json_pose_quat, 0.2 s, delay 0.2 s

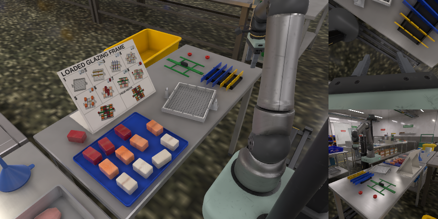R 288 -455 214, 0 0 -100, 63 -78 -1, 63. Base. Camera -8 547 749, 48 -58 -65, -78 -63 -1
{"arm": {"position": [0.288, -0.455, 0.214], "rotation": [0.003, -0.943, -0.334, 0.001], "gripper": 0.063}, "base": [0.000, 0.000, 0.000]}

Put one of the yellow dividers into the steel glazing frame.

{"arm": {"position": [0.308, -0.477, 0.205], "rotation": [0.001, -0.888, -0.459, 0.000], "gripper": 0.051}}
